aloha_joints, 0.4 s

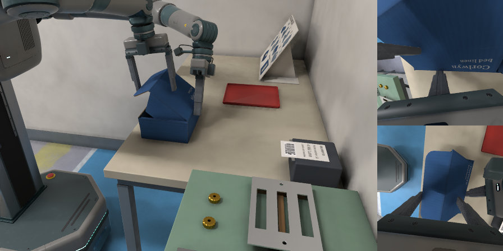R joints 107 17 -107 99 -84 75 -10, 620 -20 922, 15 0 -99, 99 -1 15, 110. L joints 87 13 -93 59 -73 68 41, 758 -19 846, 0 -42 -91, 0 91 -42, 0. Torso joints 620. Base. Camera 923 -908 1313, -19 85 -50, 98 21 -1
[1.517, 0.230, -1.616, 1.024, -1.272, 1.190, 0.718, 0.00, 1.876, 0.295, -1.869, 1.720, -1.462, 1.301, -0.172, 0.86, 0.620, 0.000, 0.000, 0.000]

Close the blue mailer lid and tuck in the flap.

[1.516, 0.229, -1.615, 1.023, -1.267, 1.197, 0.716, 0.01, 1.879, 0.295, -1.887, 1.740, -1.537, 1.273, -0.134, 0.85, 0.620, 0.000, 0.000, 0.000]
